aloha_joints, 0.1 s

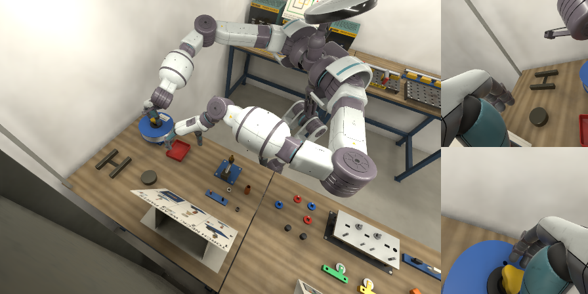R joints 115 23 -114 75 69 -91 124, 862 -182 136, 0 -1 -100, 33 -94 1, 56, tips 21 20 153, 34 96 154, 8 97 154. L joints 116 52 -95 112 56 -62 60, 761 155 285, 13 -2 -99, -98 17 -13, 111, tips 21 8 153, 30 -124 155, 5 -124 155. Torso joints 506. Base. Camera 848 702 1000, -26 -54 -80, -93 35 6
[2.026, 0.902, -1.660, 1.953, 0.984, -1.086, 1.048, 0.93, 0.021, 0.008, 0.153, 0.030, -0.124, 0.155, 0.005, -0.124, 0.155, 2.009, 0.403, -1.985, 1.304, 1.208, -1.596, 2.165, 0.47, 0.021, 0.020, 0.153, 0.034, 0.096, 0.154, 0.008, 0.097, 0.154, 0.506, 0.000, 0.000, 0.000]

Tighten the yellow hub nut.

[2.029, 0.902, -1.659, 1.955, 0.985, -1.090, 1.049, 0.94, 0.020, 0.008, 0.153, 0.029, -0.125, 0.155, 0.005, -0.124, 0.155, 2.055, 0.532, -2.021, 1.494, 1.062, -1.311, 1.832, 0.49, 0.021, 0.019, 0.153, 0.033, 0.097, 0.155, 0.009, 0.096, 0.154, 0.505, 0.000, 0.000, 0.000]
